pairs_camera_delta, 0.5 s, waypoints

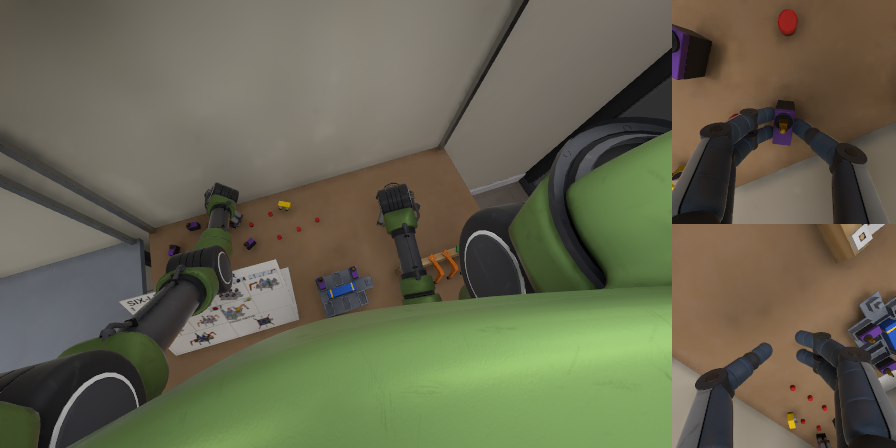R 164 -27 912, -2 42 91, -28 87 -40, 25, tips 0 -22 146, 12 21 147, -12 21 147. L -404 -15 1057, 5 40 92, -94 -29 18, 17, tips 0 17 146, 12 -17 147, -12 -17 147. Base. Camera 1006, 0 -38 -93

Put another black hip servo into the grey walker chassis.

R: position x=+0 y=+0 z=+0 grip=+1 thumb thumb_x=+0 thumb_y=+0 thumb_z=-1 index index_x=+0 index_y=+0 index_z=+0 middle middle_x=+0 middle_y=+0 middle_z=+0 | L: position x=+0 y=-9 z=-21 rotation rx=+0.4 ry=-0.2 rz=-0.5 grip=-17 thumb thumb_x=+0 thumb_y=-10 thumb_z=-4 index index_x=+0 index_y=+9 index_z=-3 middle middle_x=+0 middle_y=+9 middle_z=-3 | base forward=+0 left=+0 turn_left=+0.0
